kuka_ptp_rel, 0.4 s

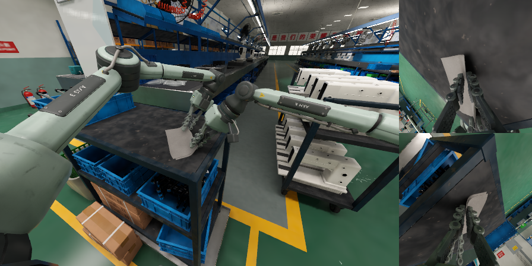R joints 91 9 -85 85 -73 61 -145, 501 223 892, -10 59 -80, -58 61 53, 5. L joints 109 27 -120 60 -76 112 69, 602 319 888, -37 38 -85, 58 -61 -53, 8. Torso joints 288. Camera 150 39 1173, 78 37 -51, 43 -90 0

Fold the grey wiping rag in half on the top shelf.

R: PTP_REL {A1 -0.03, A2 0.01, A3 0.09, A4 -0.17, A5 0.06, A6 0.14, A7 -0.17}
R: GRIP(38.0)
L: PTP_REL {A1 0.00, A2 -0.14, A3 0.05, A4 -0.24, A5 0.01, A6 0.12, A7 -0.10}
L: GRIP(35.8)
